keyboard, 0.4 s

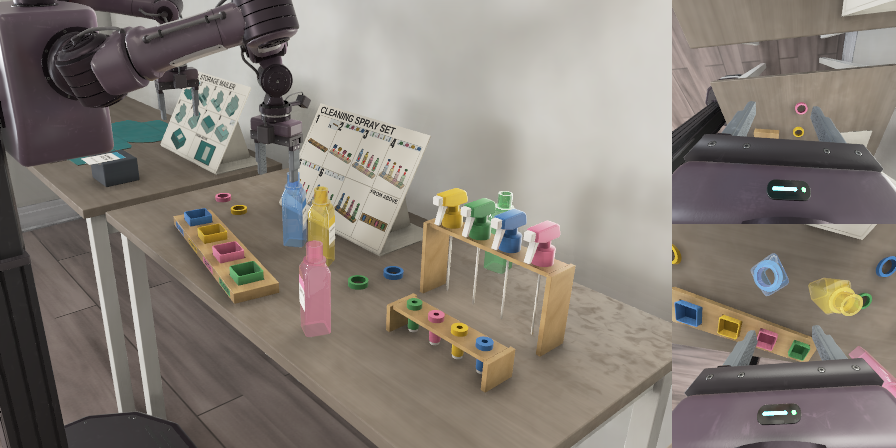R -130 472 1379, -1 100 0, 82 1 -58, 80. L -437 442 1802, 0 100 0, 88 0 47, 80. Base. Camera 679, 0 40 92, 100 0 0

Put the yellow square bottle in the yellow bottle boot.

R> d74 r2 s25 q12
